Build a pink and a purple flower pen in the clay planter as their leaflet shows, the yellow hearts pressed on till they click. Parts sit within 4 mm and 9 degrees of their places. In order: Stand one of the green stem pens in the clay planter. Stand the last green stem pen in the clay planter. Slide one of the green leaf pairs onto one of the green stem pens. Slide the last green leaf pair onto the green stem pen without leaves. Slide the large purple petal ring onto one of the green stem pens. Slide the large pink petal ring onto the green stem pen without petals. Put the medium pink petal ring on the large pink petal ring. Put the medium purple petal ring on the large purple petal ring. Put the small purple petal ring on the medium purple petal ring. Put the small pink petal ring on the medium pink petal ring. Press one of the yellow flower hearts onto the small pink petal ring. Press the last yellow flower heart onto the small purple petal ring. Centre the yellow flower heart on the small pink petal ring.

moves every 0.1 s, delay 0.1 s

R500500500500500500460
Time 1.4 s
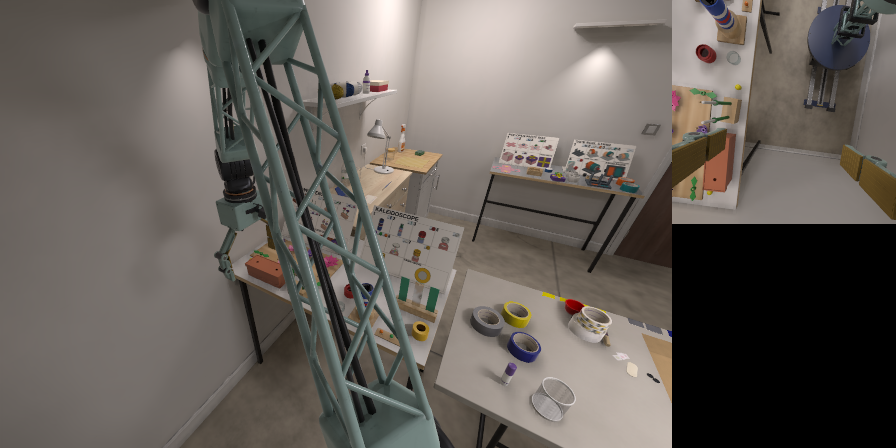C531 R434643431500600500449500414176e472472360

R502501503500503500460
R504502508500508500460
R507503514500513500460
R509503517500516500460
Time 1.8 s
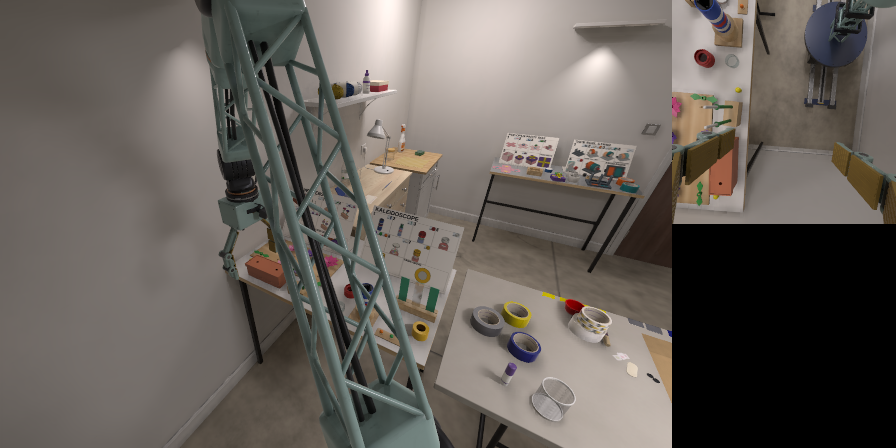C531 R435643433500600500442500419149e472472361

R510504518500517500460
R510504519500518500460
R509504519501518500460
R510504518501517500460
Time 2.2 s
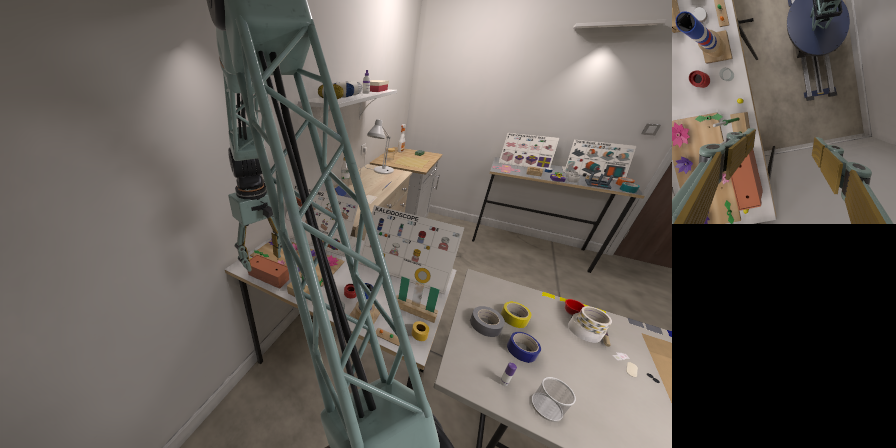C531 R439645441500600499422499438091e474475367

R510504518501517500460
R510504518501517500460
R510505518501517499465
R510505519501518499500
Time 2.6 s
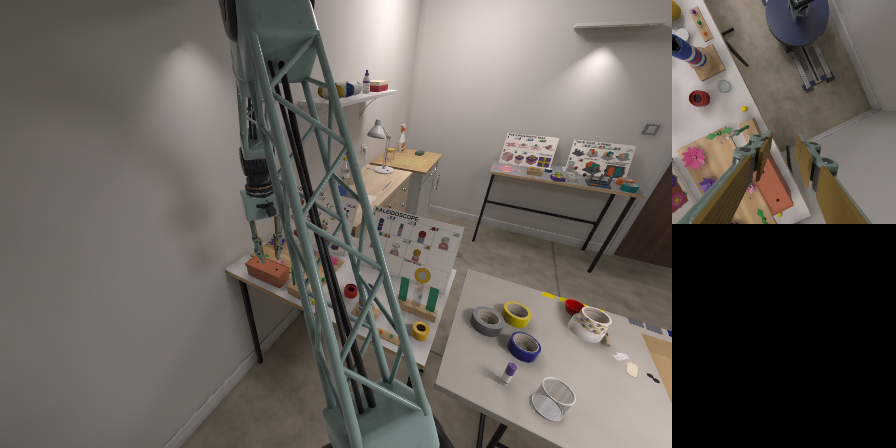C531 R444647449500600499408499460034e477479372

R509505519501518500500
R510505518501517500500
R510505518501517500500
R509506518501517500500
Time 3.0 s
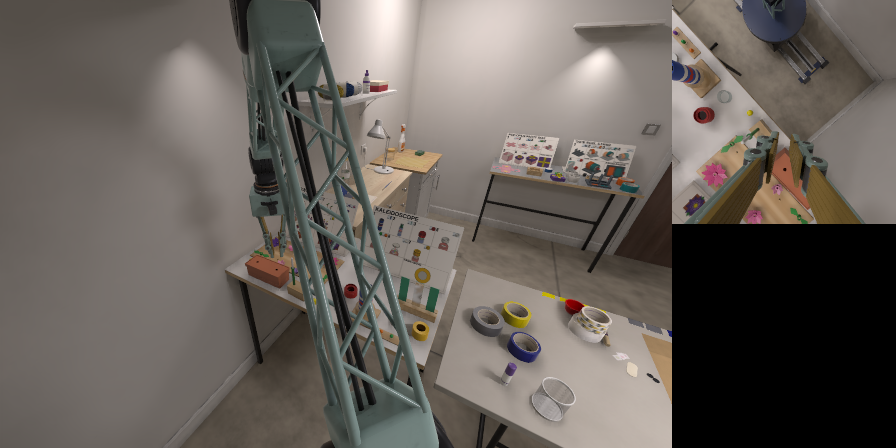C531 R448649457500600499401500487020e478482377

R509505518501518500500
R510506517501518500500
R510507518501517500500
R509508518500517500500
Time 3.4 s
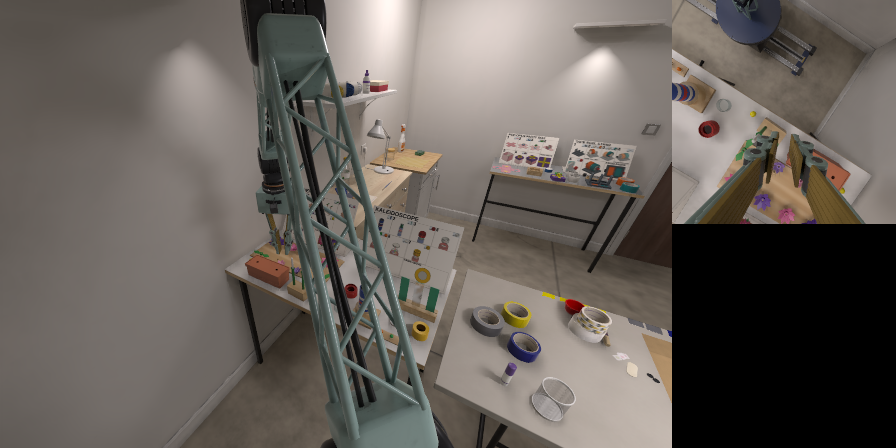C531 R452652465500600500401500514020e480486383

R509508517501518500500
R510510516501518499500
R508511513501516499500
R504511510501513500500
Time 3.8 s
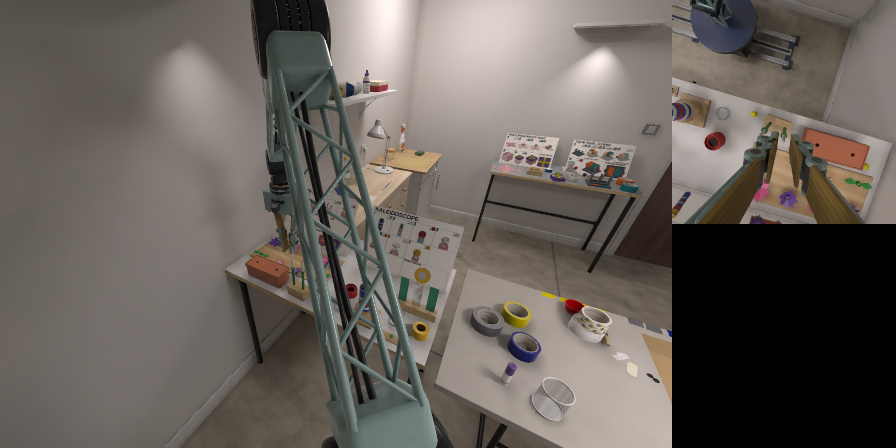C531 R456656472500600499409500540020e482491389

R502509505501508500500
R501504502501503500500
hold
hold
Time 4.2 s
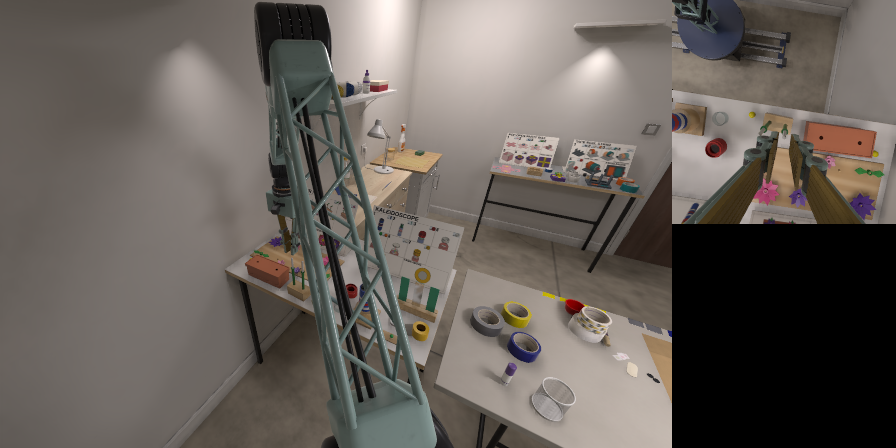C531 R457659474500600499413500550020e482494392

R500500500
R500504500501500500500
R500510500
R500519500501500501500
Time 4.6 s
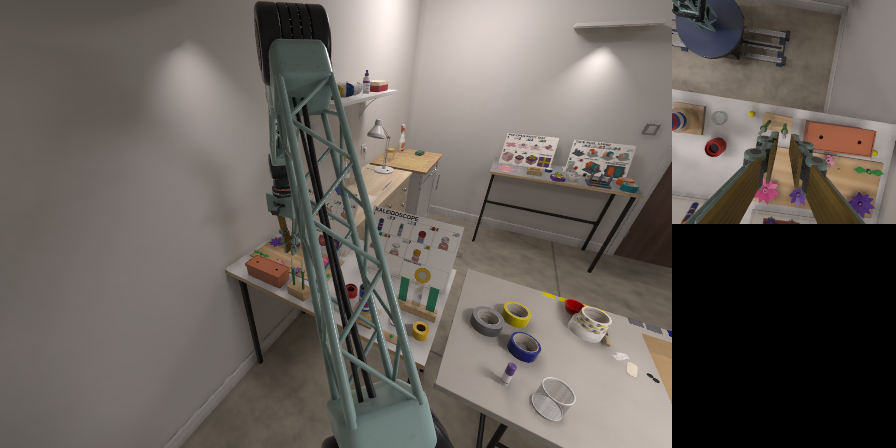C531 R457660475500600501413500550020e482494392

R500526501502500502500
R500527500
R500525500
R500518501
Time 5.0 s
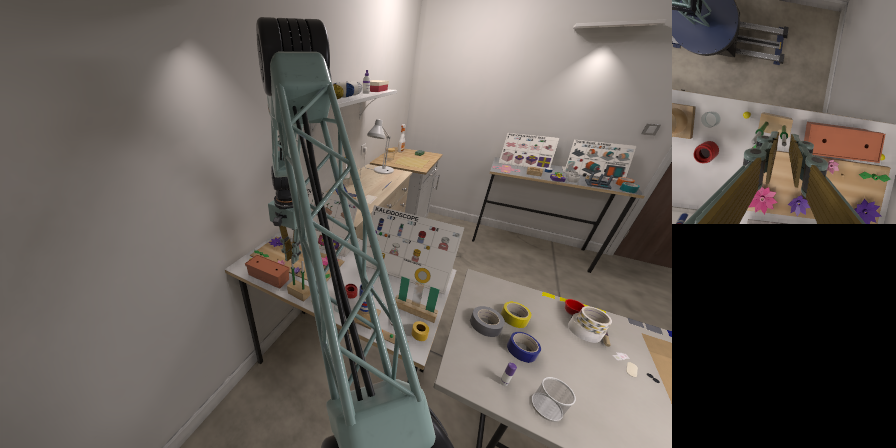C531 R457669475498600502413498550020e482499396

R500512500
hold
R500501500
hold
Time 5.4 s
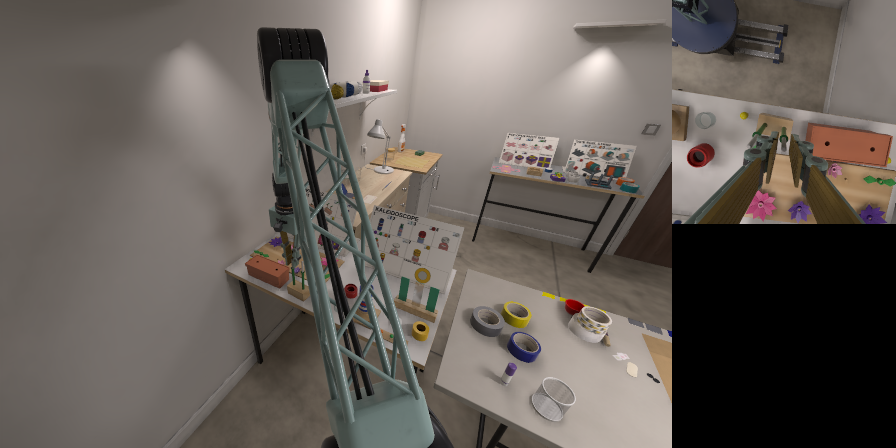C531 R457675475498600502413497550020e481502398

R500500500500500500480
hold
hold
hold
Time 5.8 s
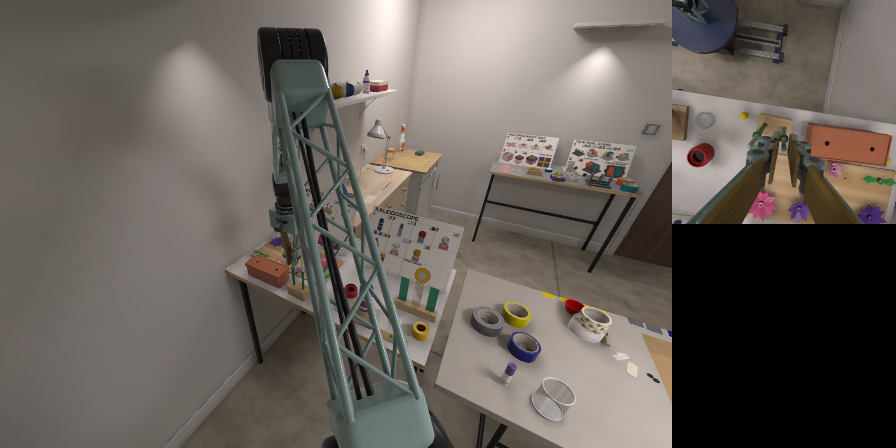C531 R457675475498600502413497550015e481502398

hold
hold
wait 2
R500494500
R500487500
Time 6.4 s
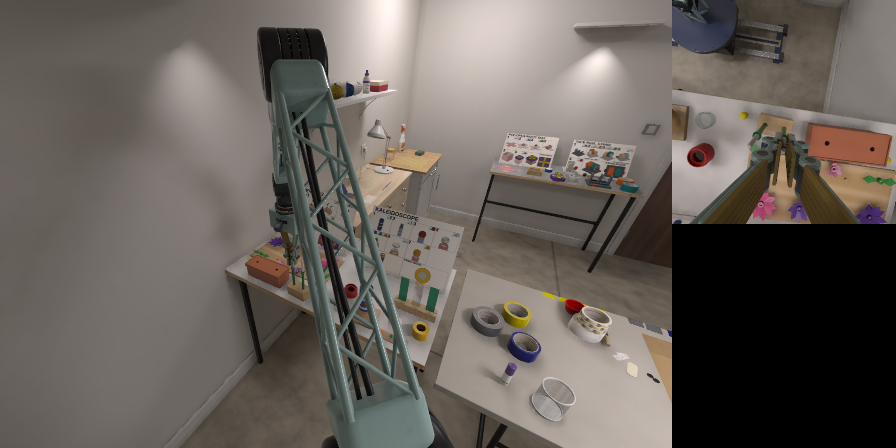C531 R457675475498600502413497550007e481502398

R501477499
R501470500
R503465503499500499500
R504467506498500498500
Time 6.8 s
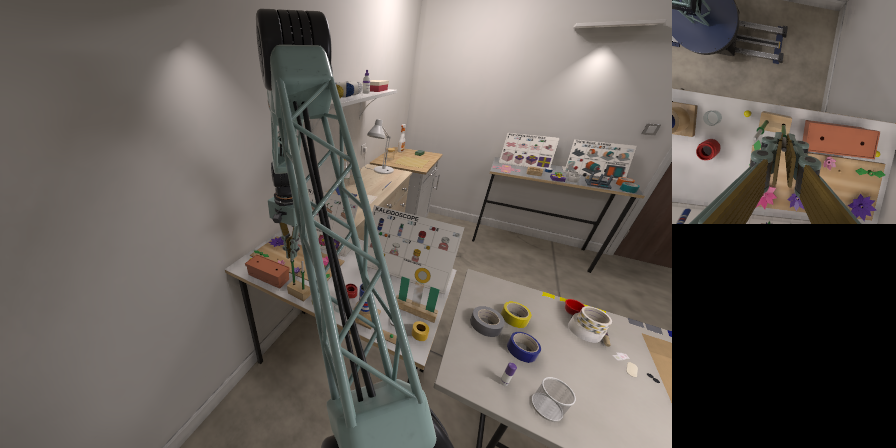C531 R457664475498600503413497550007e482496394

R504477507497500498500
R503486506
R502494504
hold
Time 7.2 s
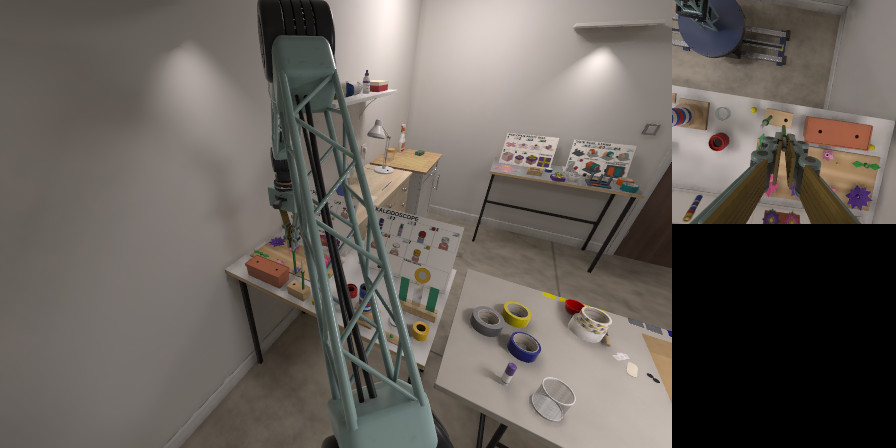C531 R459654477500600500413500550007e484493391

R500501500500500500500
hold
hold
B506500500
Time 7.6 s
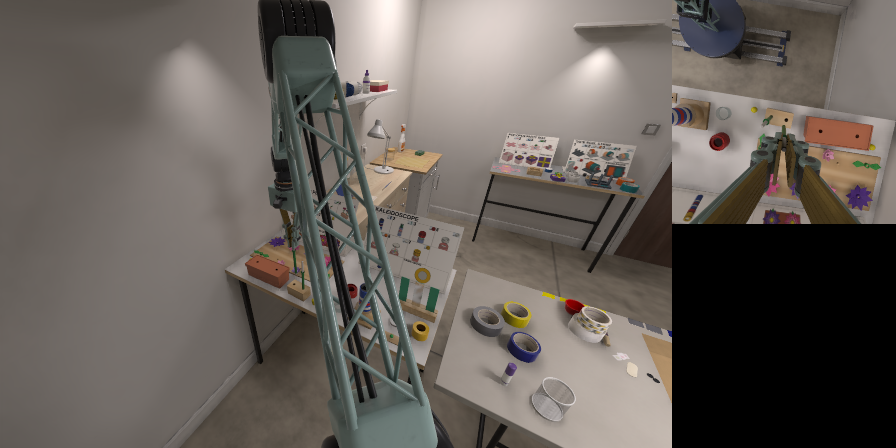C531 R459654477500600500413500550007e484493391

B517500500
B530500500
B541500500
B550500500
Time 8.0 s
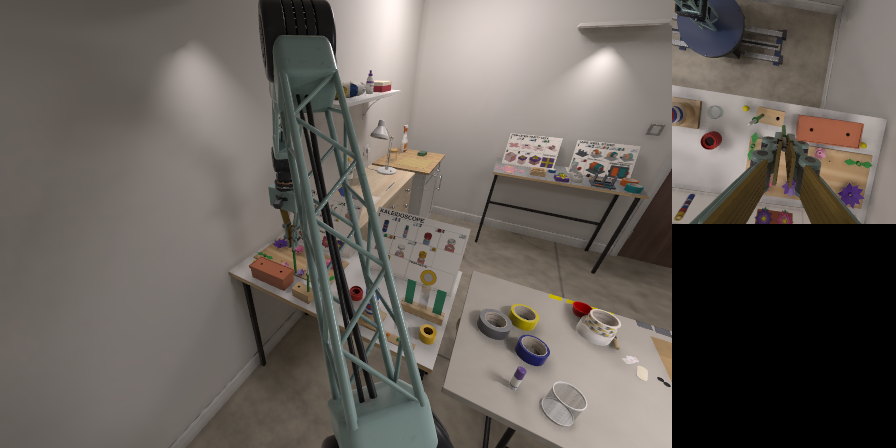C531 R459654477499600501413499550007e486493390

B556500500
B559500501
B559500501
B557500500
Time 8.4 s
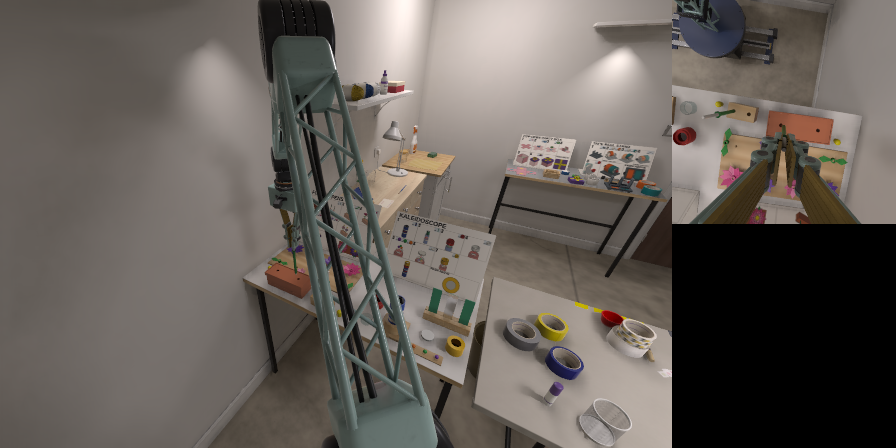C531 R459654477500600500413500550007e484493391

B552500500
B546500500
B536500500
B525500500
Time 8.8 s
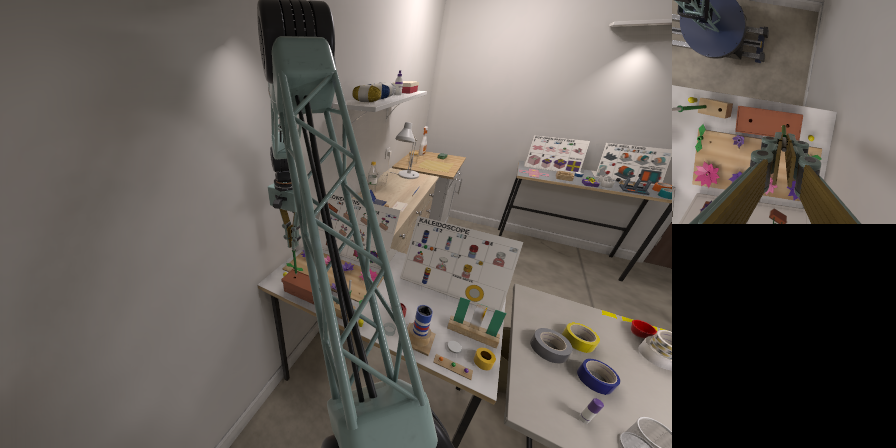C531 R459654477500600500413501550007e486493390

B513500500
hold
hold
hold
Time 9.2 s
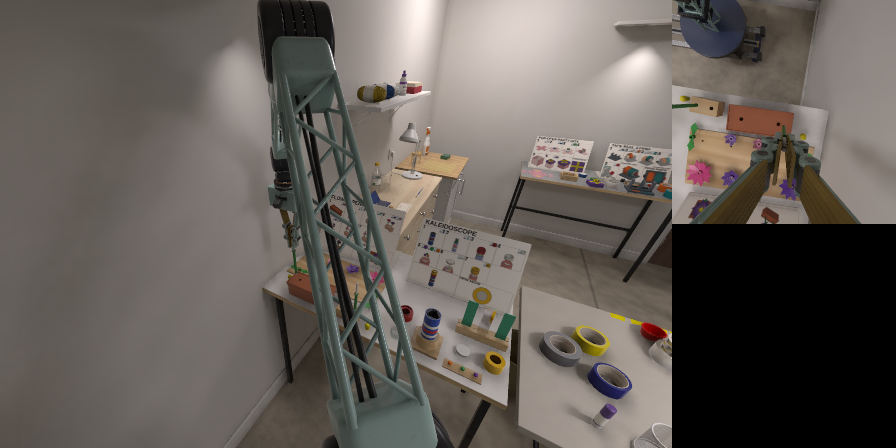C531 R459654477500600500413501550007e484493391

hold
hold
R505503498499500500500
R509506497
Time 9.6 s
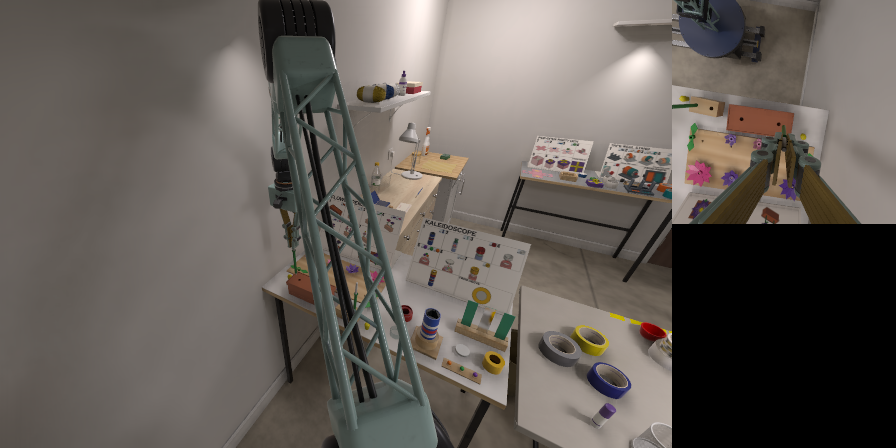C531 R459654477500600500413500550007e484493391

R508511498499500500500
R505515498
R502521499
R501523500
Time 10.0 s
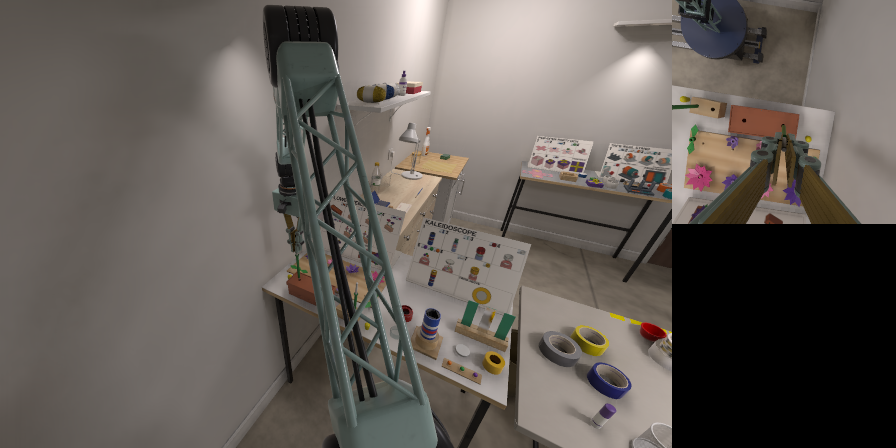C531 R462660476500600498413501550007e486495393

R500524501
R500523501
R500517500
R500511500
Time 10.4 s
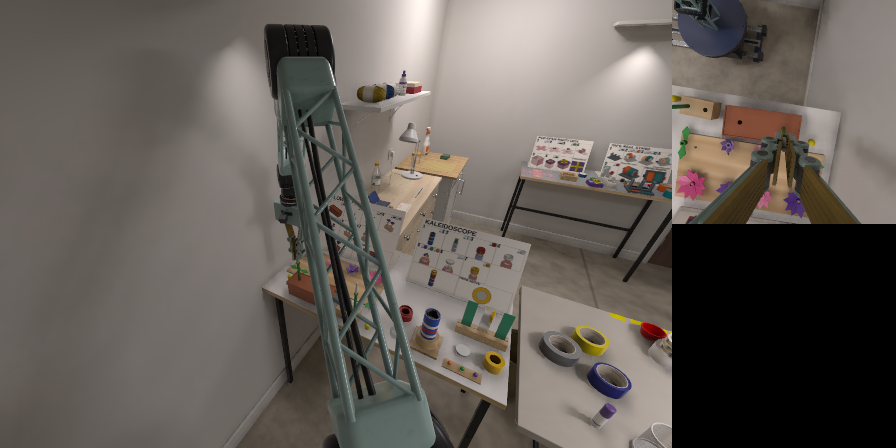C531 R463669476500600498413501550007e484501398

hold
hold
hold
R500501500500500500514
hold
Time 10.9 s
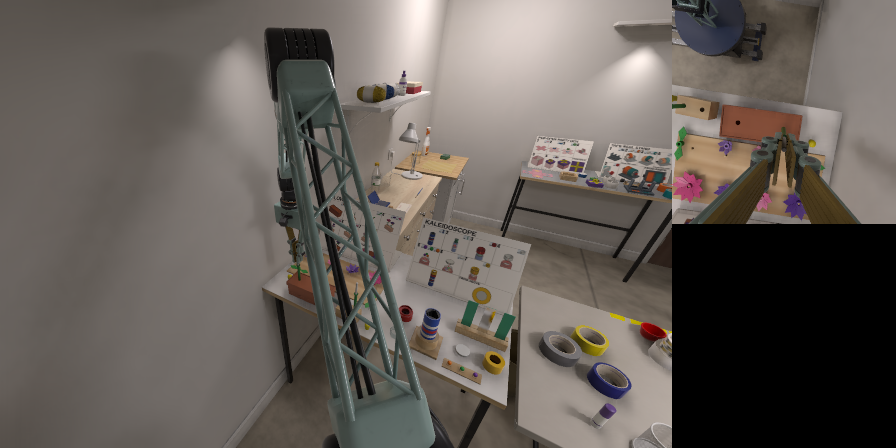C531 R463672476500600499413501550007e484502399

hold
hold
hold
hold
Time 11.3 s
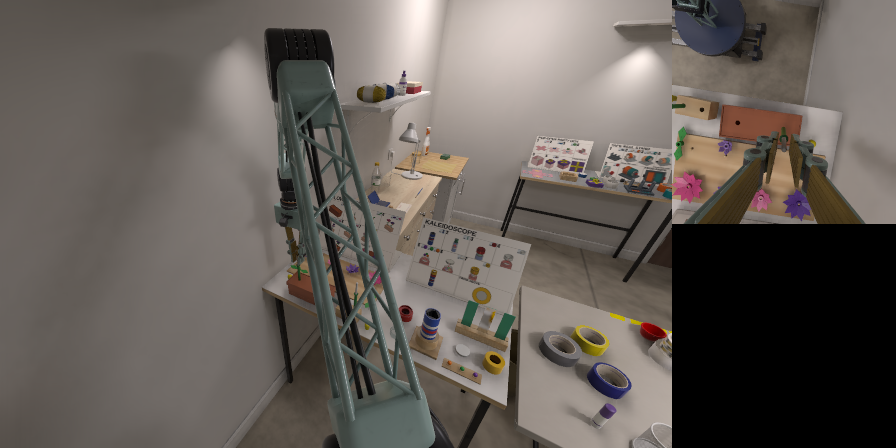C531 R463672476500600499413501550021e484502399

R500496500
R500490500
R501479499
R502467498
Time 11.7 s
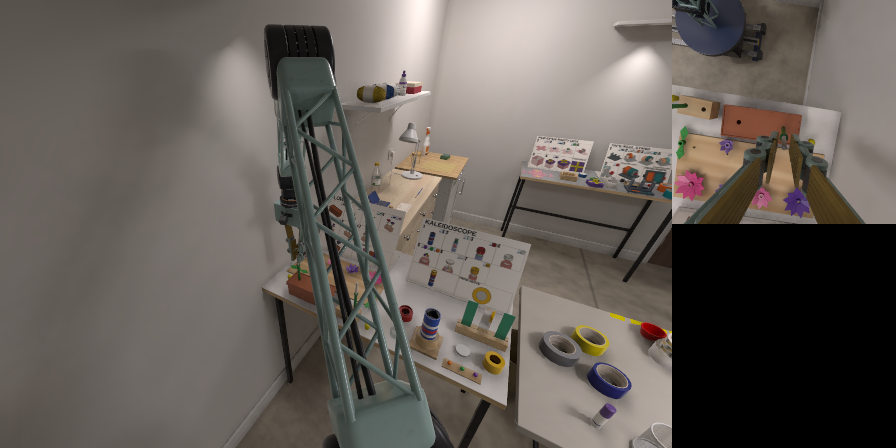C531 R463669476500600499413501550021e484501398

R507459495
R514456491
R523462486
R531470480
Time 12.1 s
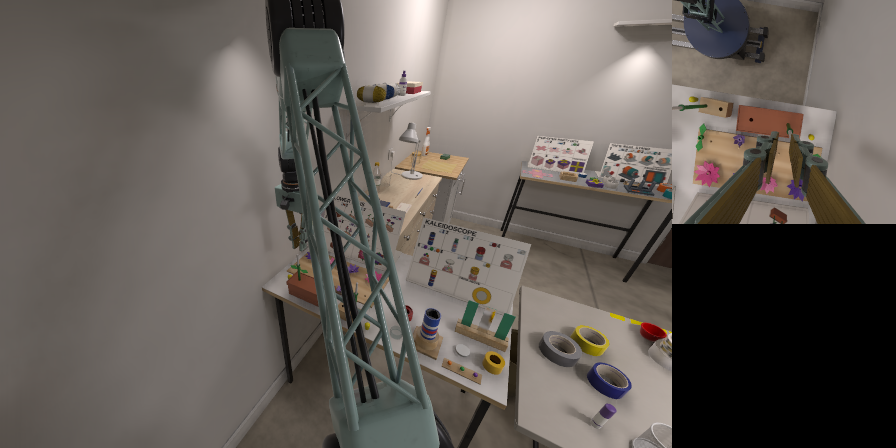C531 R467651473500600500413500550021e488490389

R537481476
R540491474
R542499473499500499500
R542505472
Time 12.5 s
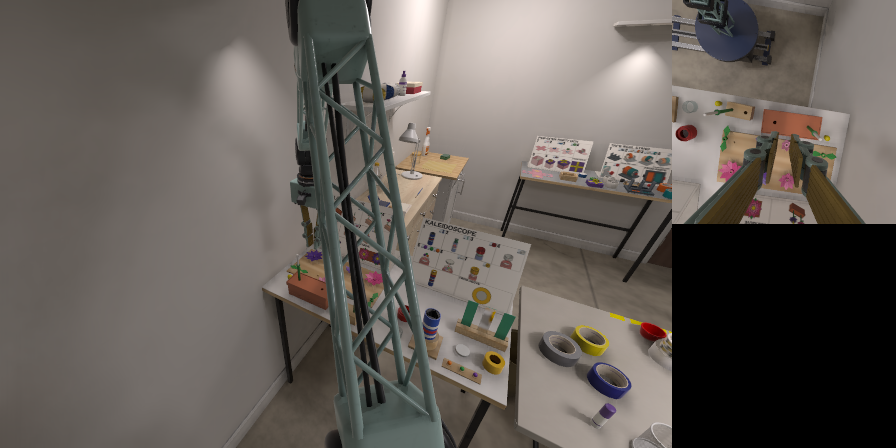C531 R483644463499600500413499550021e498479379

R541508472499500499500
R541510473
R541512473
R540513473
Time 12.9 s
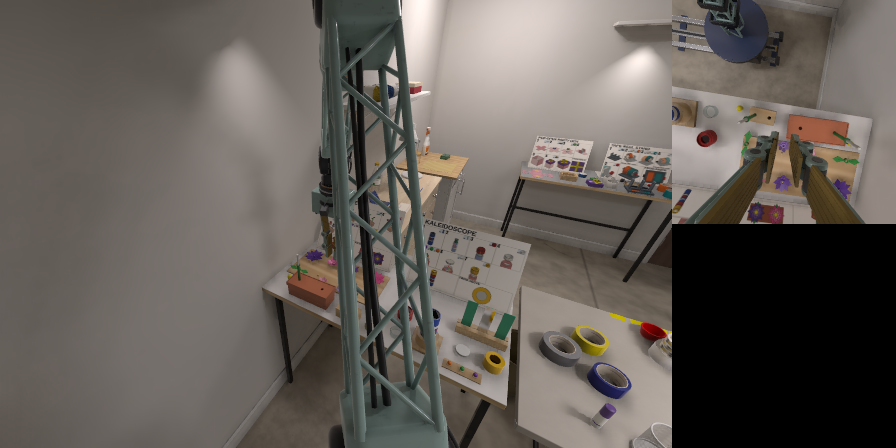C531 R501648451499600501413499550021e507474374

R538515475
R535517476
R527518482
R516515490
